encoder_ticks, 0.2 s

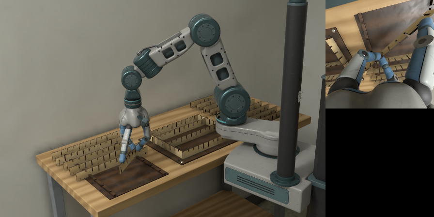R joints -15 -33 13 114 0 52 24, 454 302 79, 1 1 -100, 91 40 1, 0, tips 0 -8 156, 117 0 144, 0 7 157, -115 0 145. Torso joints 583. Base. Camera -581 1227 776, 64 -67 -37, -73 -68 -4
1874,1678,2201,3347,2050,2636,2319,0,0,-8,156,117,0,144,0,7,157,-115,0,145,583,0,0,2048

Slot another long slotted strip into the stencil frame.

1965,1591,2154,3409,2046,2620,2090,0,0,19,135,111,0,148,0,-33,119,-110,0,149,583,0,0,2048
